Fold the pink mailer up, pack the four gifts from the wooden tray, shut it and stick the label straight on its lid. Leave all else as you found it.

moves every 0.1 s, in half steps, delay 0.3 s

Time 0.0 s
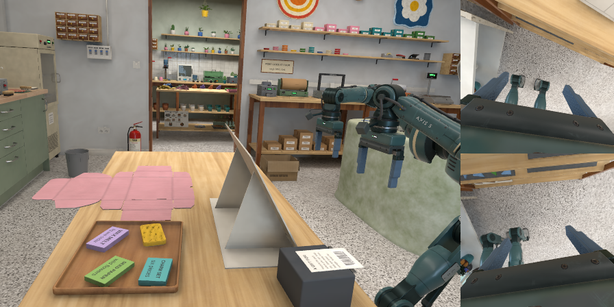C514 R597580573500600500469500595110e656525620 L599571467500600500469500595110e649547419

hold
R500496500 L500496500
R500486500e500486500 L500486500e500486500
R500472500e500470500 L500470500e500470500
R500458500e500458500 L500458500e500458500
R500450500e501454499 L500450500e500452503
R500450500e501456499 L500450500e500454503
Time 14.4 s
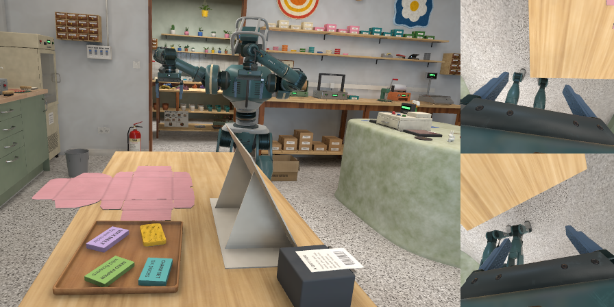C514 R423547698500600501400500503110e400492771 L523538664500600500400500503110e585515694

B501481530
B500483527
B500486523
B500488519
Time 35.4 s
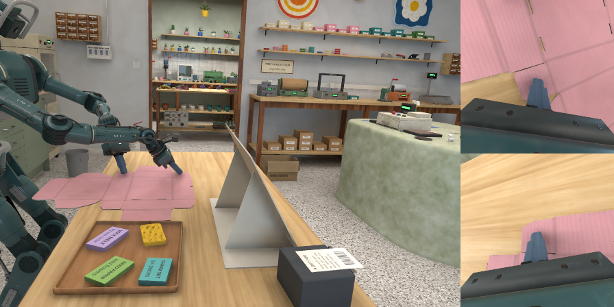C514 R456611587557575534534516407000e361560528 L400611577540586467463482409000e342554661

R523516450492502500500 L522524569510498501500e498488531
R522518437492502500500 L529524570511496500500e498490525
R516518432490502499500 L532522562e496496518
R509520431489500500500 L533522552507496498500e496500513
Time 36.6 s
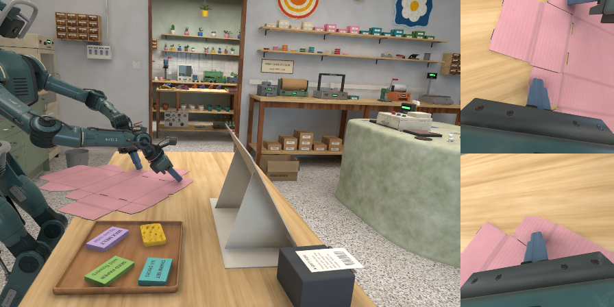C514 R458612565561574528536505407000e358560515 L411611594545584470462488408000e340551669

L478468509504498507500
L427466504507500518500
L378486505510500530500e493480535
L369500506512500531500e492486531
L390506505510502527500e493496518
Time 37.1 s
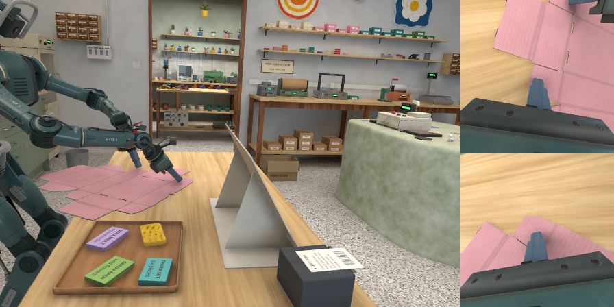C514 R458612565561575527536505407000e358560515 L409608595544585472463488408000e340550671

L436524500506502517500e494508506
L477542498503500508500e497516494
L499542499
L503530500
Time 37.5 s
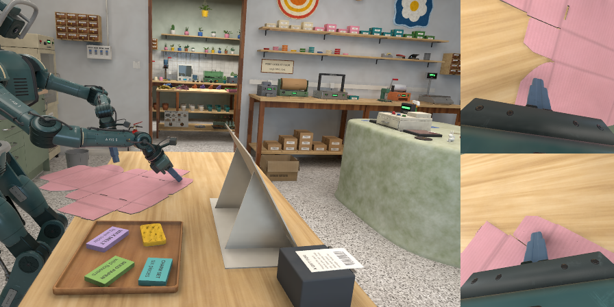C514 R458612565561575527536505407000e358560515 L384606597526594478465489407000e339547677

L503522500
hold
hold
R500522492496498504500 L504522504
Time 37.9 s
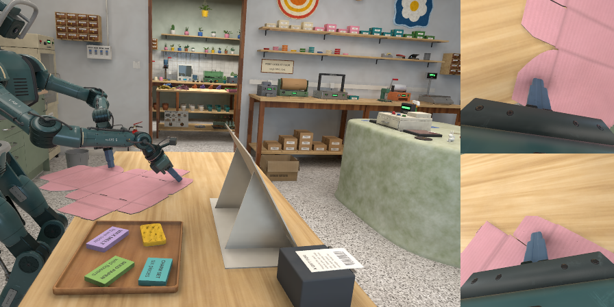C514 R458612565561575527536505407000e358560515 L381612596523595479465488407000e338550677

R498520493494496503500 L507524510
R494520477492498503500 L520524531501500499500
R489520459492500503500e492496470 L539524552501498496500
R485522449490502504500 L549524561504496493500
R484522451490500507500 L552524556506498491500
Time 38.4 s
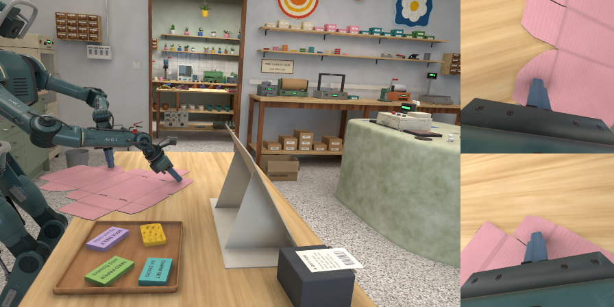C514 R458612565561574528537504407000e358560515 L381612596523595479465488407000e338550677

R479522449490500510500 L552524550506498491500
R475524445492502511500 L553524546504496490500
R471524444490502513500 L554522539503496489500
R467524443489502514500 L556522532503498489500
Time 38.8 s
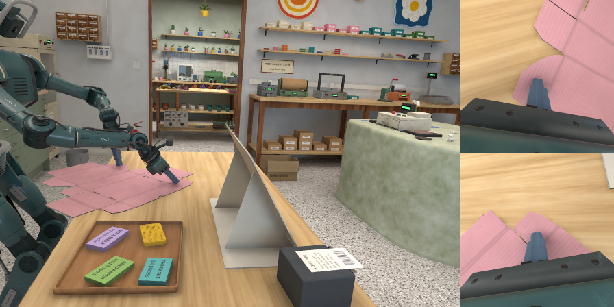C514 R456612557561576525538500407000e357559509 L388612605528594478464489407000e336549681

R464526445489502517500 L556520526503498489500
R462526450490502519500 L553520520501498487500
R457526450490500519500 L551518516501498487500e506500491
R453526451490500519500 L550518509500498489500e508502486
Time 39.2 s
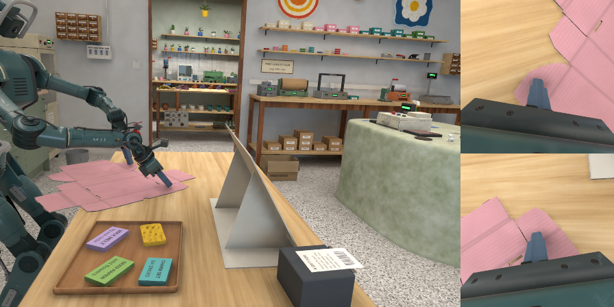C514 R450612547557580521538498407000e353558500 L398612611535591479465492407000e335549683

R451528453492502520500 L548518502500498489500
R450530457492502520500 L542518497498498490500
R447530460492500520500 L538518492498498490500
R448530461495500520500 L537518488498498493500
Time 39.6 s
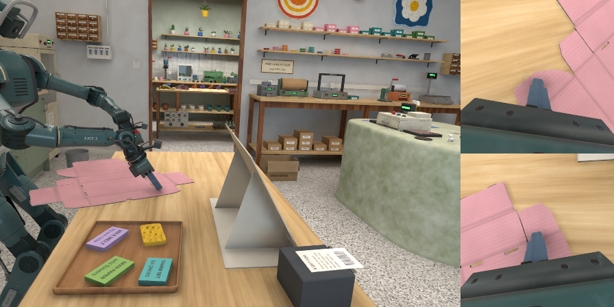C514 R442612539550585518538497407000e349556492 L408611613544587478465494407000e336548682

R463528472496500516500 L524518490499500496500
hold
hold
hold
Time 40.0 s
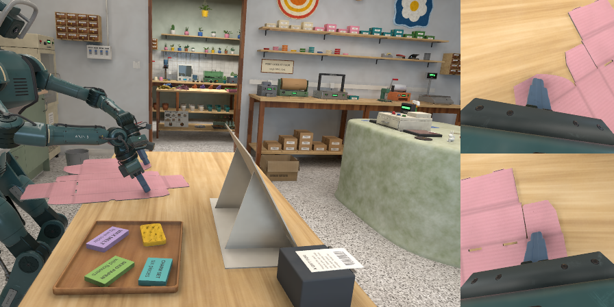C514 R433612532542590516538499407000e345554486 L416611612550584477465495406000e338549678

R491494492e504486496 L504482499
R491464492 L503454500
R500460497 L503454500
R499480501 L499482501
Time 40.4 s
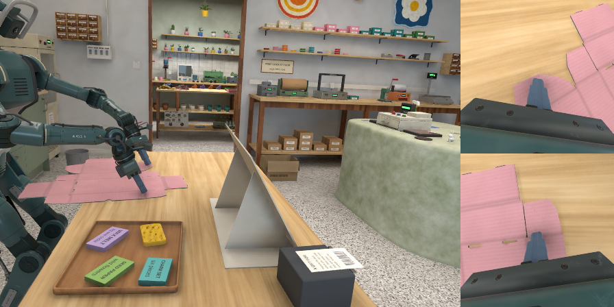C514 R432612531540590516538499407000e345554485 L417611611551583477465495406000e338550677

hold
hold
R500500500
hold
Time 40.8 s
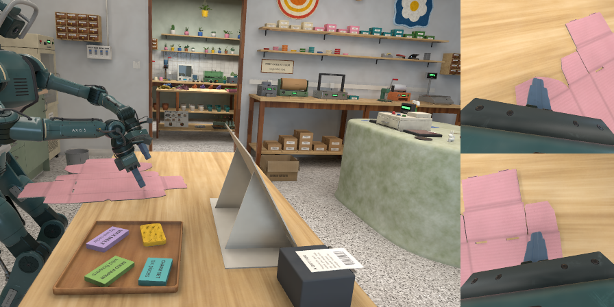C514 R430607530538592514538499407000e345551483 L417605611550583477465495406000e338546679

hold
R501500501
hold
hold
hold
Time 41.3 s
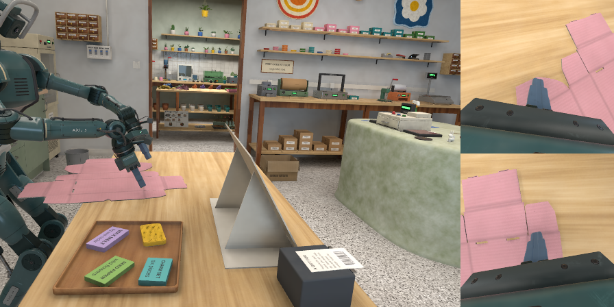C514 R431607530537592514538499407000e345551484 L417605611550583477465495406000e338546679

B499499501
B497494503
B495487507
R499502499 B492480511
B489474514
B488470516
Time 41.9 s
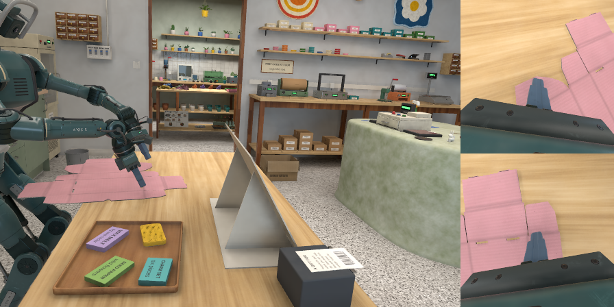C514 R431607530537592514538499408000e345551483 L416605611551583477466495406000e338546678

B487467517
B486466518
B486466518
B487468517
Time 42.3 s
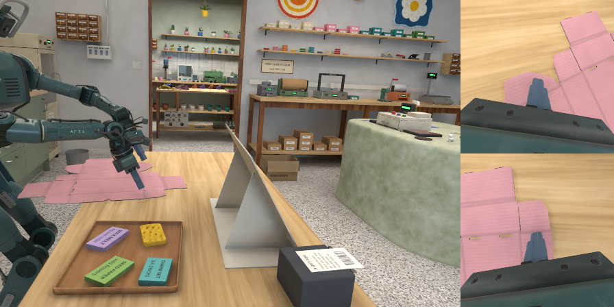C514 R430607524537592516542499409000e347551475 L413605605552583479470495405000e332546670

B488471515
B490476513
B492481510
B495488507
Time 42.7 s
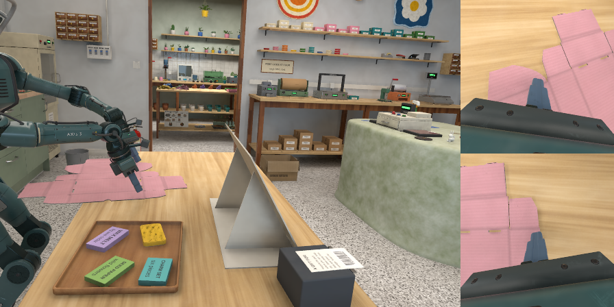C514 R431607517536592518547499412000e350551464 L409605597553583482475495403000e324546657

hold
hold
hold
hold
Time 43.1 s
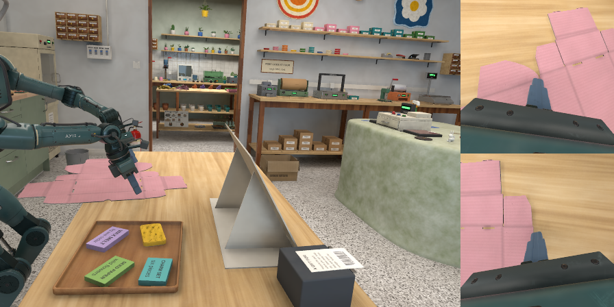C514 R431607514535592519549499413000e352551457 L407605593553583484477495403000e320546650

hold
hold
L500500500
hold
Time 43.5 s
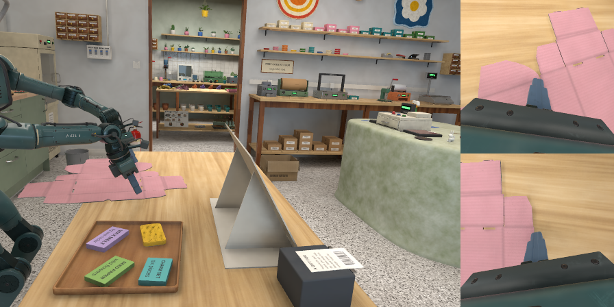C514 R431607514535592519549499413000e352551457 L407605593553583484477495403000e320546650

hold
R469480520517502517500 L451494530513506490500
R437464539534504533500 L401486560525510480500
R423464548540506539500 L378486568532512475500
R424480549542506540500 L378494560536514474500
R424500549545506543500 L375502549542518468500
